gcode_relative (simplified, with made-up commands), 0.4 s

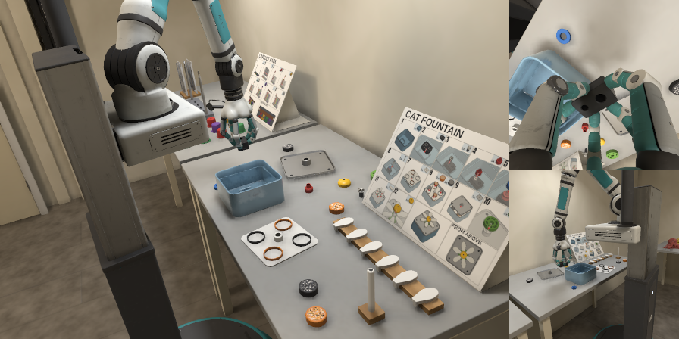R 372 204 153, 0 1 -100, 96 -28 0, 36, tips 0 -24 146, 34 -11 146, 15 22 145, -15 23 145, -34 -11 146. Base. Camera -122 -983 686, 36 82 -45, 87 -46 -14

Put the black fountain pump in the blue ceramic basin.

G91 G1 X-36.5 Y-72.5 Z-3.7 A0.0 B0.0 C8.2 S21.2
